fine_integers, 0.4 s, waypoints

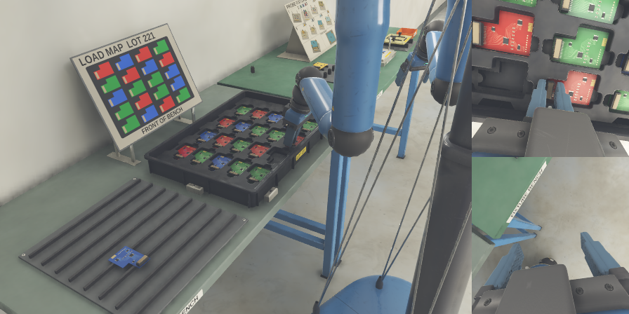R 341 -474 114, 39 -20 -90, -45 -89 0, 94. L 398 87 46, 24 9 -97, 32 -95 0, 17. Base. Camera -486 962 729, 69 -51 -51, -62 -79 -4
34103,-47367,11421,28829,-6877,6622,9400,39796,8705,4605,-30302,-4972,-3927,1677,0,0,0

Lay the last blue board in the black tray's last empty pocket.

34053,-47380,11401,28829,-6877,6619,9400,39796,8705,5805,-30295,-4970,-3929,1677,48,33,0
